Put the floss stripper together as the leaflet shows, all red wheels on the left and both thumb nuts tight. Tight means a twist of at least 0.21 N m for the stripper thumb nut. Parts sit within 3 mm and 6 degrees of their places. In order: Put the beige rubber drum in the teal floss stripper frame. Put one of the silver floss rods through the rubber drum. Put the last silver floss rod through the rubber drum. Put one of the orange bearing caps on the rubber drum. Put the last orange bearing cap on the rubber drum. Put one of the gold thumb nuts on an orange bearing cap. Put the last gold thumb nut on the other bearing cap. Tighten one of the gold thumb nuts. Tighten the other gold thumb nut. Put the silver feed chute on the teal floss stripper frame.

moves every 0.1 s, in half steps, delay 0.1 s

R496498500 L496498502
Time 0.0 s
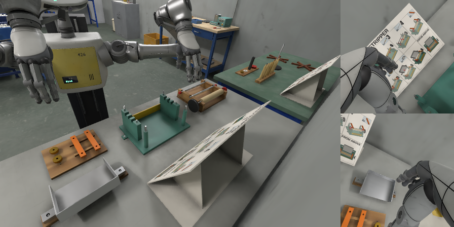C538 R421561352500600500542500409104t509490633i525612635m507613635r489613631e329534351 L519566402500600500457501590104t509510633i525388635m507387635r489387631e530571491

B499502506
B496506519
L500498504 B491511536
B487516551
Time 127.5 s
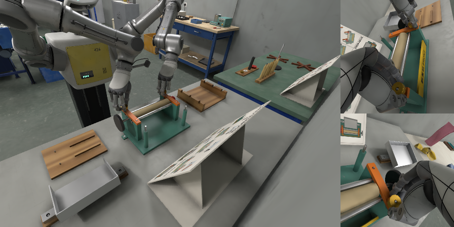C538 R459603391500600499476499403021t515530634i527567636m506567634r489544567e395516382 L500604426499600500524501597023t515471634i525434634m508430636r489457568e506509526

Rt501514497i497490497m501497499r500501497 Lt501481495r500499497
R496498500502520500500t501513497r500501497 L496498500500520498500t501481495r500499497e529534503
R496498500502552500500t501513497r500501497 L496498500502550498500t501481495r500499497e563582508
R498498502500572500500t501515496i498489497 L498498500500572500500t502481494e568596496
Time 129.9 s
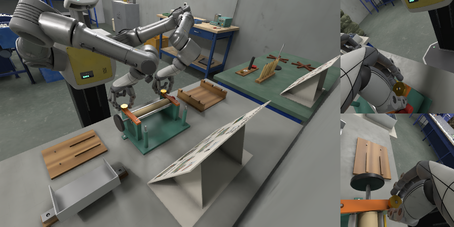C538 R459603390500600501404500473026t515529634i526568636m507575635r489543570e405525383 L499604426500600501596500528029t514474634i526427635m507432636r489457571e521532513

R494496501498392500500t501509498i499495499m500495499r500500499 L494496501496394500500t500496499i499502500m500503499e468446568
R496498499498412498500t502516496i499491498m499492498r500500497 L494498501496412499500t501488498i499506499m499507497r500500498
R498498498498422498500t502520494i499489496m499492497 L496498500498424498500t502482496i499509498m499509496r500500497e441414509
R498498498498454500500t502519494r500500497 L494498501498456500500t501482495m499510495r500500497
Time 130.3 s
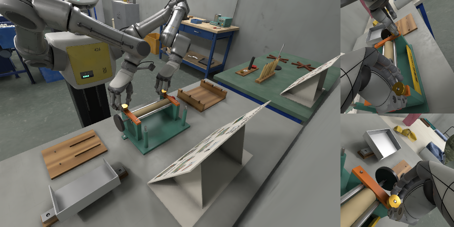C538 R459603391500600500450500413024t515530634i526569636m507571634r489543570e399516385 L500604426500600501548499587026t515472634i525429635m507432636r489456571e514520527

R498498498500514500500t502520494i498488496m500496498r500500497 L494498501498516498500t501482495i499506498m499513495r500500497e516524502
R500498500500560500500t502520494m500497499r500500497e534516514 L498498500500560498500t501481495r500500497
R500498498500582500500t502520495r500501497 L498498500500584500500t501481495i500503499r500500497
R498498498500600498500t501519494i498487496r500501497 L496498499500602500500t501482495i500504499r500500497e545572442
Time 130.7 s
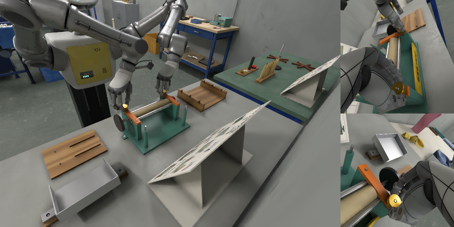C538 R459603391499600499442499418021t515531634i526569636m506568633r489543566e401518386 L500604426501600500557500582021t515470634i525433634m506432636r489456566e517526526

R498500496500612498500t501519494r500501497 L496498497500614502500t501483495r500499497
R498500496500616500500t501519494r500501497e525544487 L494498497500616502500t501483495i499505499r500499497e519548397
R496500497500616500500t501519494 L494498497500618502500t500482495r500499497
R496500497500616500500t501519494r500501498 L494498497502618500500t500482495e496530388
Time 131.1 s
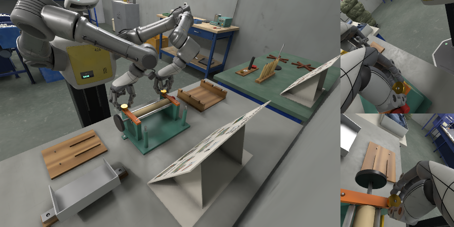C538 R459603390500600499403499477021t515531634i526569636m506568633r489545562e406524385 L500604426500600499597500524021t515470634i526433634m506432636r489456563e522534513

R496500497502616500500t501519494r500502499 L491498495502618500500t500482495i499504499r500499498
R494500497502618498500t501518494 L492498497502618500500t500482495r500498499e479514400
R493500495500618498500t500510497i499493498m500498499r500501500 L492498497502618498500t500490498i499503500m500506498r500499500e473502413
R494498497502616500500t500501500i500499500m500499500r500499500 L490498499502618498500t500499500i500501500m501500500r500501501e475502427
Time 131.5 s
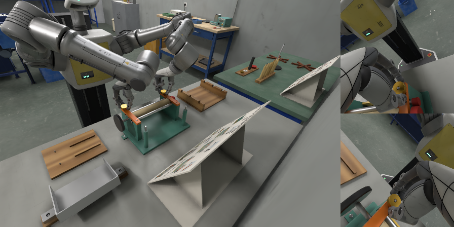C538 R459603390499600499419500559021t515532634i526569636m506568633r489547560e401529376 L500604426499600499581500441021t515470634i526432635m506433636r489454560e520539493

R494498497502572500500t500499500i500501500m500501500 L490498499502574498500t500501500i500500499m500499500e476488453
R494498497502482498500i500501500 L492498499502482498500i500500499m500498500e487480492
R496500500502414498500i500501500m500501500 L496500500502412500500t500500499i499500499e509496527
R502500504500388500500t500499500i500502500 L504500503500388500500t500500499m500498500
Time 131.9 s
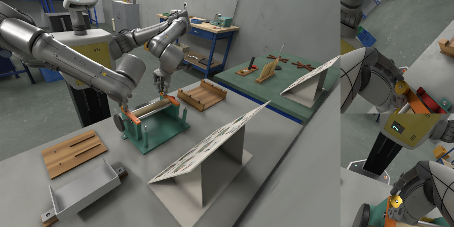C538 R458603389500600500450500587025t515529634i527570636m506571634r489546560e393529371 L498603426500600500550500413025t515472634i526430635m506432636r489455561e516535485

R502500504498384500500t499496500i500505500m500503500 L504500503500384500500t499504500i500496500m500495500e521496572
R499498504498384500500t499493500i499507500m501508501r500498505 L499498504500384500500t499507500i500492501m500491500r500501504
R494496503498384500500t501504500i499494499m501503501r500498511 L496498502498384502500t500501501i500496501m501505500r500501510e520502598
R496498502498384502500t501506500i499493499m501502501 L496496502498384502500i500497501m501506500r500501509
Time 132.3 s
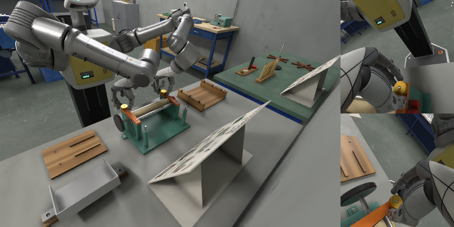C538 R459604389501600501402500520033t514526634i526575636m506575634r489545561e404529379 L499604426501600501598499481033t514475634i526427635m506427636r489455562e520534500

R498498502496382500500m500501501e499464528 L496496502498382500500t500498500m500506499e496474599
R496498502498382500500t500500499i500498500m500502500 L496496500498384500500m500504499
R494496503498392500500t500506498i500497499m500497499 L494496501496394500500t500495499i500502500m500503499e468446570
R496496500498408500500t501514496i499494498m500493498r500500497 L494496501496408499500t501488498i499505499m500507498r500500498
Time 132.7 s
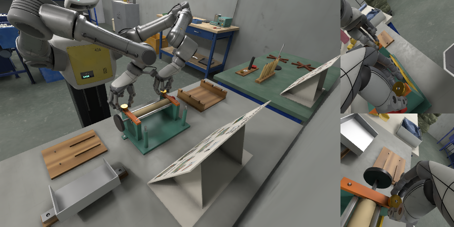C538 R459604390500600500422500438028t515529634i526570635m507578635r489544571e403521384 L500604426500600501578499563031t514475634i526424636m507431636r489456571e519529521

R498498498498422500500t502520495i498491497m499490497e465476492 L496498500498422498500t502482496i499508498m499509496r500500497e443418515
R498498498500446498500t501518495r500500497 L494498501498446500500t501481496i499508498m499510496r500500497
R496496499500502498500t501517495i499490497m500497499r500500497 L494498501498502498500t501482496m499511496r500500497e504504501
R498498498500552500500t501517495r500500497 L496498500498554498500t501483496m499513495r500500497e552572500
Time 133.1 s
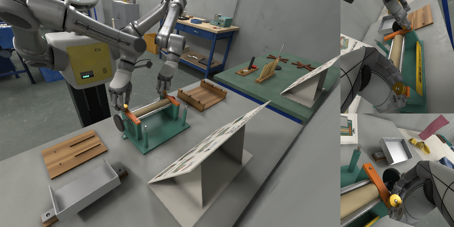C538 R459603391500600500468500405022t515531634i525570635m506570633r489544568e396516383 L500604426499600500531500595023t515471634i525431634m507431636r489456568e509513527

R502500500500578500500t501517495r500500497 L498500502500580500500t501482495r500500497
R498498498500598498500t501517495r500501497 L496498500500598500500t501484495i500502499r500499497e548576448
R496498497500612498500t501516496r500501497 L494498499500612500500t501484495i500503499r500499497
R496500497500616500500t501516495r500501497e527544489 L494498497500618502500t500485495r500499497e522550401
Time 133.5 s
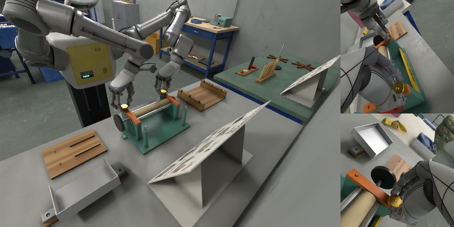C538 R459603391500600499424500435022t515532634i526570635m507570633r489544565e403521385 L500604426501600500575500566022t515470634i525432634m506432636r489456565e519528523

R496498497500616500500t501517495r500501497 L494498497502618502500t500484496r500499497
R494498497500616500500t501516495 L494498497502618500500t500484496e498532387
R494498499502616500500t501516495r500501499 L492498497502618500500t500484496r500499498
R494498499502618500500t501516495r500501499e464520456 L492498499502618500500t500484496r500499499e483520399
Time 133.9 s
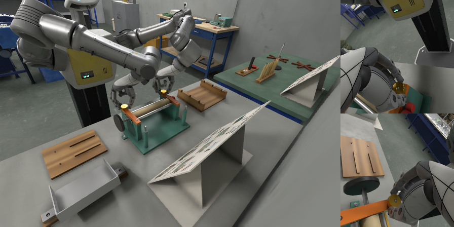C538 R460603390499600499401500515022t515532634i526570635m507570633r489546561e405529380 L500604426500600499599500485021t515470634i525432634m506432636r489455561e522537503

R494498497502618498500t500511497i499493498m500499500 L492498499502618500500t500489497i499502500m500507497e475504410
R494498499500618498500t500502500i500498500m500499500r500499500 L490500499502618498500t500498500i500501500m500502500r500500501e474504423
R494498501502590500500t500499500i500501500m500501500 L492498501504590498500t500501500i500501499m501498500r500501501e473490447
R494498501502502500500 L496498502502502498500i500501499e484480484
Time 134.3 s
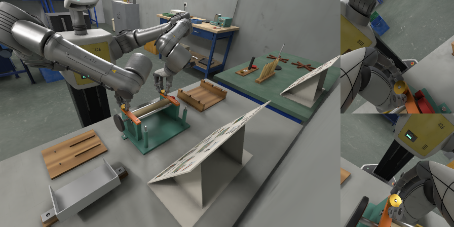C538 R459603389499600499448500585023t515531634i526570635m507570633r489546560e394529371 L499604426499600499552500415021t515470634i526430634m505435635r489454560e518538486

R496500500502422498500t500500499i500502500m500501500 L498500502502424498500t500501500i500500499m500496501
R502500504500390500500m500501500 L504500503500390500500t500501500m500497500
R502500504500384502500t500498500i500504500m500504500e566502548 L502500504500384502500t500503499i500497500m500495500
R499498504498384500500t499494500i500506500m500507501r500499504 L500498504500384502500t499505499i500493501m500492499r500501504
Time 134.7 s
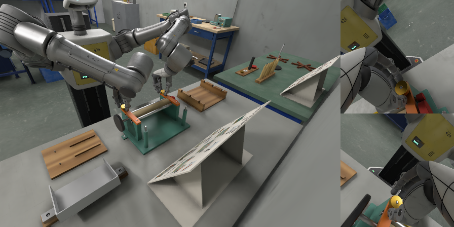C538 R458604389500600500422500563027t515529634i526572635m507572633r489545560e399531374 L498604425501600500578500437026t515473634i526430633m506431636r489455561e518535490

R497496504498384500500t500498501i499497500m500501502r500498511 L499498504498384502500t500500501i500497502m501505499r500502510e522502596
R496496502498382500500 L496496502498382500500t500500501i500500502m501506500
R498498500498384500500t500501500e502466530 L496496502498382500500t500500501m501505500
R496496500498384500500i500495500m500495500 L496496500498384500500t500501500i500505500m500503500e483462593
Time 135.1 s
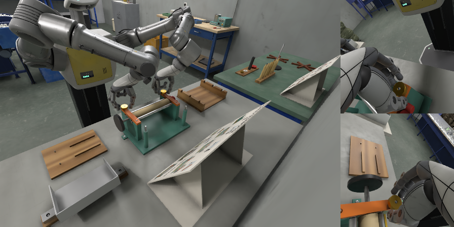C538 R459603390500600501402500480031t514526634i526571635m507575635r489543570e405526382 L499604426500600501598499520030t514475634i526426635m507431635r489457570e521533511

R496496502498388500500t500499500i500499500m500495500 L496496500496390500500i500506500m500501500
R496496500498406498500i500501500m500495500 L496496500496406500500i500506500e462438549
R498498500498420498500m500495500 L496498499496422499500i500506500m500501499
R498498500498432500500m500495500 L496498499498432498500i500506500e430404491
